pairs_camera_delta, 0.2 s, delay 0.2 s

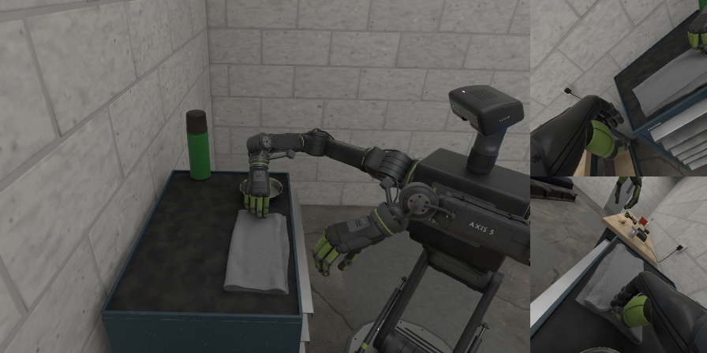R -6 116 1101, -1 93 36, -1 36 -93, 0, tips 14 41 124, 21 51 126, 4 52 125, -12 47 122, -28 49 109. L 146 187 752, -19 86 48, 98 17 9, 26, tips 15 -26 124, 21 -67 125, 4 -68 126, -13 -68 122, -28 -70 109. Camera 673, 2 -87 -49

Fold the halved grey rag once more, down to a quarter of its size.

R: position x=+0 y=+1 z=+1 rotation rx=+1.3 ry=-0.2 rz=+0.0 thumb thumb_x=+4 thumb_y=+20 thumb_z=-10 index index_x=-2 index_y=-10 index_z=-5 middle middle_x=+0 middle_y=-2 middle_z=-3 ring ring_x=-1 ring_y=+5 ring_z=+0 little little_x=-1 little_y=+6 little_z=+1 | L: position x=+0 y=+1 z=+0 grip=+1 thumb thumb_x=+0 thumb_y=+1 thumb_z=+1 index index_x=+0 index_y=+0 index_z=+0 middle middle_x=+0 middle_y=+0 middle_z=+0 ring ring_x=+0 ring_y=+1 ring_z=+0 little little_x=+0 little_y=+0 little_z=+0
